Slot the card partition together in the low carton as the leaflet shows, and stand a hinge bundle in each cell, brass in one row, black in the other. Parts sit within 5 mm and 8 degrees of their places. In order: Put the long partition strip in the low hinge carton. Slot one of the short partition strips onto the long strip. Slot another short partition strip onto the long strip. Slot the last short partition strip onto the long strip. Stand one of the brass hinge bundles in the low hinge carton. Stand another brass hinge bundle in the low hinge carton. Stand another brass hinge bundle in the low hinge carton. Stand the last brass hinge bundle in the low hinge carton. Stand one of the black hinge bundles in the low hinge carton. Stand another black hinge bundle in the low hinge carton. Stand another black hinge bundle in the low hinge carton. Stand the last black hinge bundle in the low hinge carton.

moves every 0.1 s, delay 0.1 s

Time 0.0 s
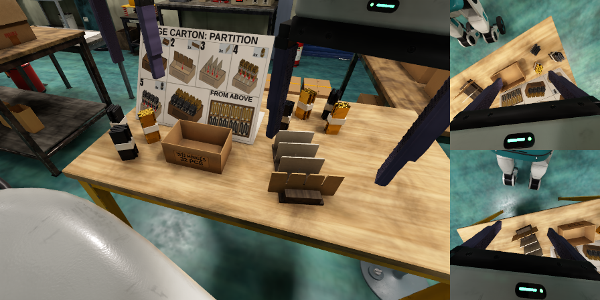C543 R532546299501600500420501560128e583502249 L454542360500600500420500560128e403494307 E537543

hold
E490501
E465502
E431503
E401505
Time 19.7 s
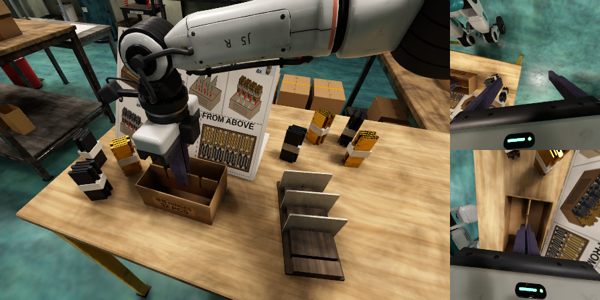C545 R478590317500600499531500595002e550509301 L382541300500600500400500495128e376493227 E497545

hold
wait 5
R500501500
hold
R500502499
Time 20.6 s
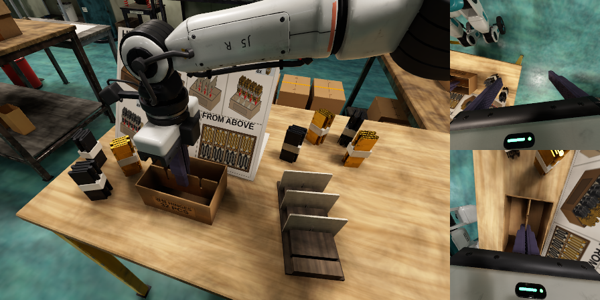C545 R478590317500600500531500595002e550509301 L382541300500600500400500495128e376493227 E497545

R500503499
R500503500
R500503500
hold
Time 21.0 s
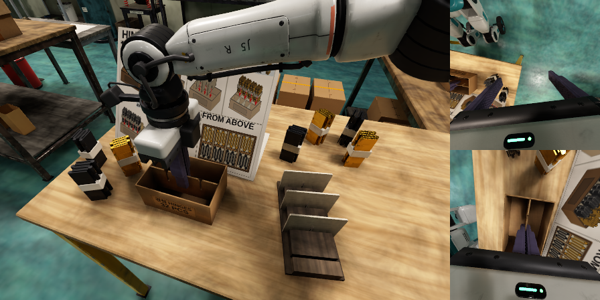C545 R478591317500600499531500595002e550510301 L382541300500600500400500495128e376493227 E497545

hold
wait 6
R501502500499500501515
R501502500499500501512
hold
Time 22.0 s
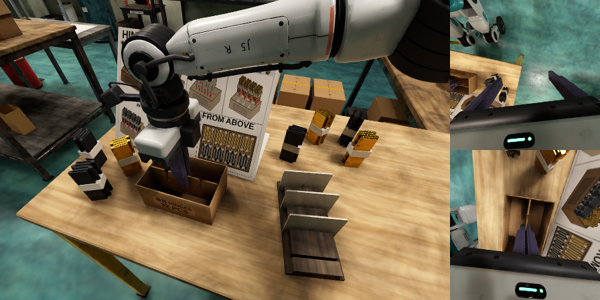C545 R478591317500600499531501595002e550510301 L382541300500600500400500495128e376493228 E497545

hold
hold
hold
hold
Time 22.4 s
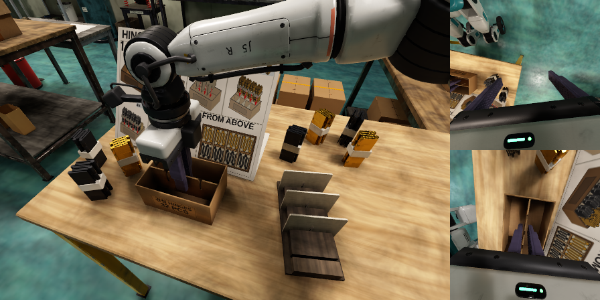C545 R478592317500600499531501595014e551510301 L382541300500600500400500495128e376493227 E497545

hold
hold
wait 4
R499495500500500500504
R499489500500500500511
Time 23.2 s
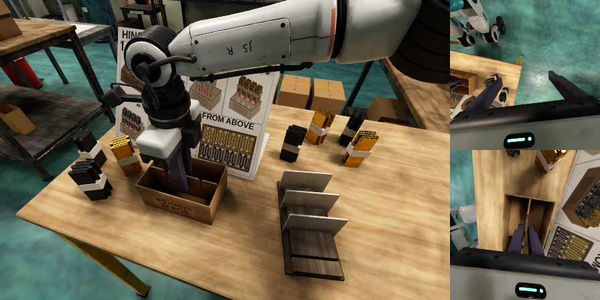C545 R478592317500600499531501595014e551510301 L382541300500600500400500495128e376493227 E497545

R500482499
R500476500
R501470500
R503466500e502482492
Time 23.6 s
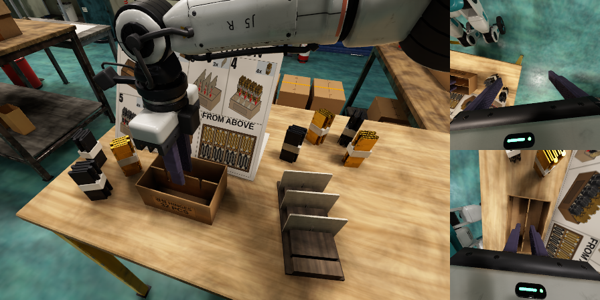C545 R478583317500600499531501595025e551507300 L382541300500600500400500495128e376493227 E497545

R512469497e511481493
R522476493500499499500e522485495
R529487490500498500500
R533495489500497500500
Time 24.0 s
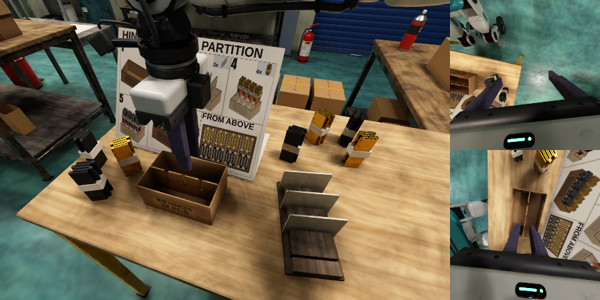C545 R485571315500600499530501595025e556500297 L382541300500600500400500495128e376493227 E497545

R534499488500496500500
R534500487500496499500
R535500487499497499500
R536500486499497499500
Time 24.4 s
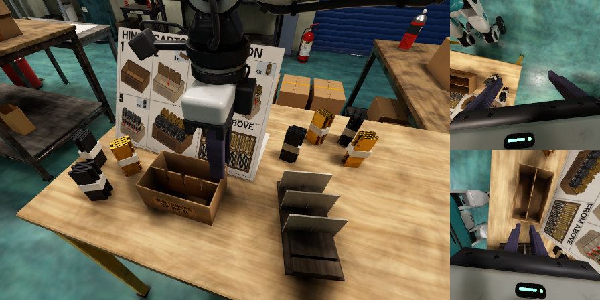C545 R500570309500600500524500597025e572498295 L382541300501600500400501495128e376493227 E497545

R536501486500496500500
R535501487500496500500e534501487
R535500488499497499500e532501486
R535500488499497499500e532504486
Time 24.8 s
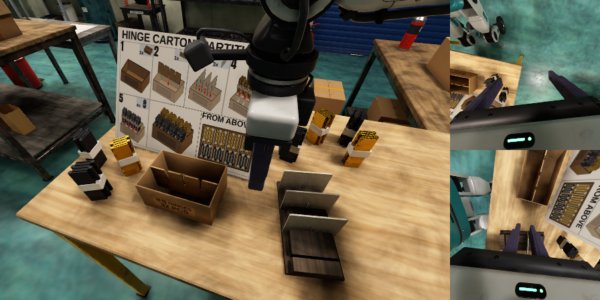C545 R518570303499600500519500598025e592498289 L382541300501600500400501495128e376493227 E497545

R535500488499496499500e532505484
R535500488500496499500
R535499487500497499500
R535499487500497499500
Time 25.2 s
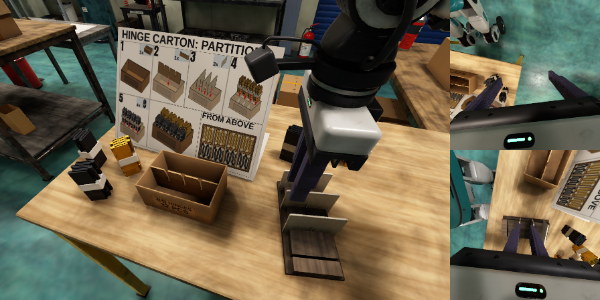C545 R531570298500600500514500599025e603501283 L382541300501600500400501495128e376493227 E497545

R533504488499497500500
R530512490
R521524493
R511532496500500499500
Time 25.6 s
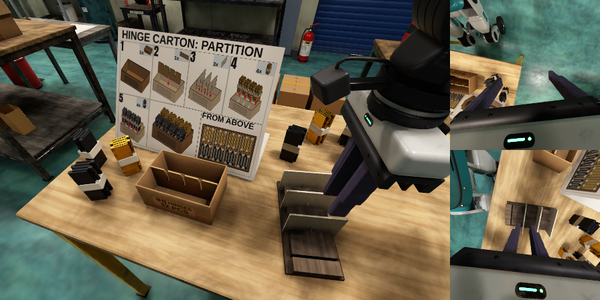C545 R545574294499600500511500599025e617507274 L382541300501600500400501495128e376493227 E497545

R504530498e502509502
R501525499
R500519499
R500514500
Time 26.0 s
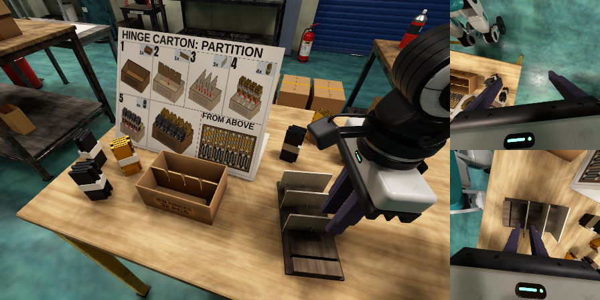C545 R547586293500600500511500599025e620512274 L382541300500600500400500495128e376493227 E497545

R500507500
hold
hold
hold
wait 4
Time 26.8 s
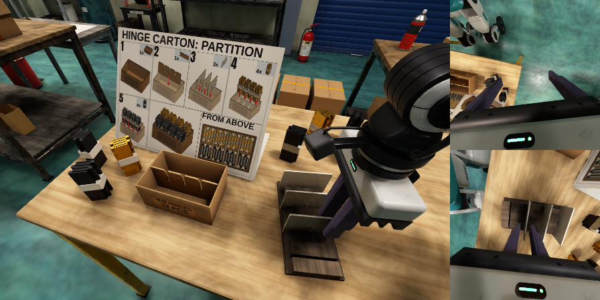C545 R547589292500600500511500599025e620514275 L382541300500600500400500495128e376493227 E497545

hold
R500500500500500500475
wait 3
R500500500
hold
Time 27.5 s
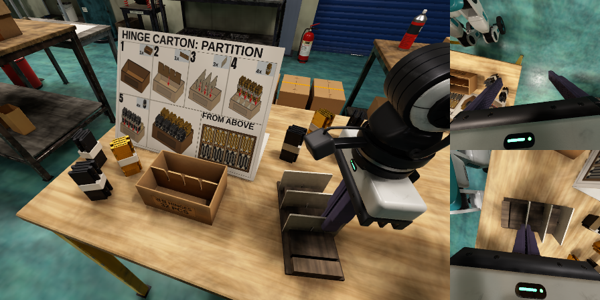C545 R547589292500600500511500599002e620514275 L382541300500600500400500495128e376493227 E497545

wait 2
R500496500
R500491500
R500485501
R500481501
